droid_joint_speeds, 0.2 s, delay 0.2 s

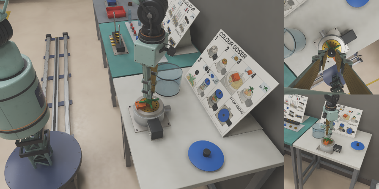R joints 27 31 115 0 33 -167, 630 -302 156, 0 0 -100, -64 -77 0, 28. Torso joints 165. Base. Camera 426 -978 786, 18 71 -68, 97 -24 1

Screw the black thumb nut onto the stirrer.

[0.00, 0.02, 0.01, 0.00, -0.03, 0.00, 1.00, 0.000, 0.000, 0.000, 0.00]
